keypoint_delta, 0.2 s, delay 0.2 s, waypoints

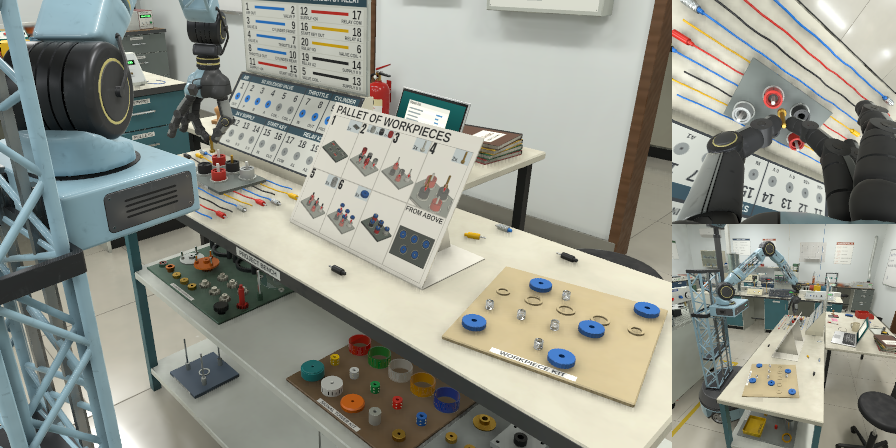R -343 424 1557, -7 100 1, -95 -7 30, 3, tips 0 -15 176, 30 101 174, 0 12 178, -30 100 173. Base. Camera 566, 0 41 91, 100 1 0

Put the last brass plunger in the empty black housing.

R465527547496500504505501502t500505498i500500500m500491497r500500500 B501500500
